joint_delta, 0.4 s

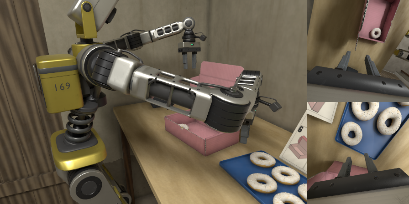R joints 64 54 -66 90 -105 92 -89, 476 -313 97, 0 0 -100, -85 -53 0, 39. L joints 98 17 -80 52 97 -103 -51, 564 120 285, -6 -14 -99, -100 -3 7, 44. Torso joints 426. Base. Camera -119 -773 477, 43 84 -32, 88 -47 -5

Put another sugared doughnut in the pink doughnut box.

R488505495373494452338500 B500500500
